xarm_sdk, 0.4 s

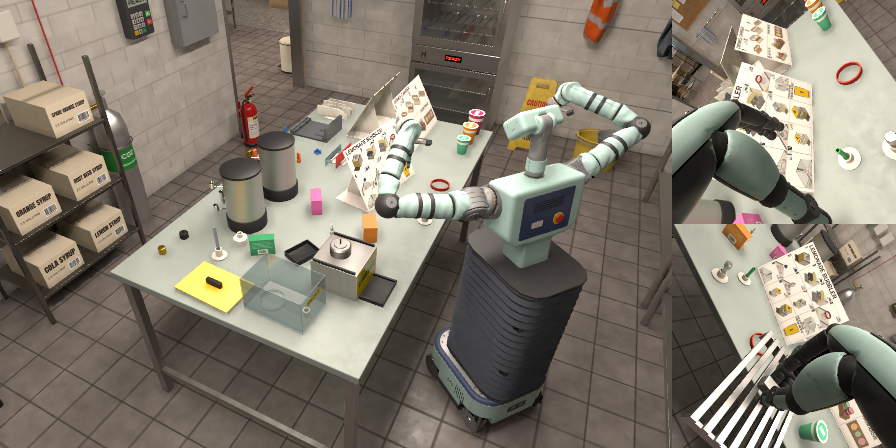R 377 -308 357, 7 -5 -100, 50 86 0, 6, tips 13 29 106, 16 47 105, 4 47 105. L 383 314 353, -2 -2 -100, -89 46 1, 81, tips 13 10 103, 18 -89 104, 3 -90 105. Base. Camera -1017 1227 1314, 72 -31 -61, -40 -92 0
right.set_servo_cartesian([377.2, -308.4, 356.7, -179.8, 4.8, 149.8])
right.set_gripper_position(62)
right.move_thumb(13.0, 28.6, 105.9)
right.move_index(16.3, 47.1, 105.0)
right.move_middle(4.2, 47.0, 105.3)
left.set_servo_cartesian([382.6, 313.8, 353.0, 179.2, -1.4, -117.6])
left.set_gripper_position(850)
left.move_thumb(12.8, 10.3, 103.3)
left.move_index(17.8, -89.0, 104.3)
left.move_middle(3.4, -89.5, 105.3)
base.move(0.0, 0.0, 0.0)

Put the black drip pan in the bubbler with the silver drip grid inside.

right.set_servo_cartesian([376.1, -308.1, 357.6, -179.8, 4.9, 149.7])
right.set_gripper_position(0)
right.move_thumb(15.0, 60.0, 91.9)
right.move_index(16.9, 29.8, 96.4)
right.move_middle(4.2, 36.0, 99.8)
left.set_servo_cartesian([437.7, 366.9, 307.9, 169.8, -7.6, -89.0])
base.move(0.2, 0.0, 0.0)
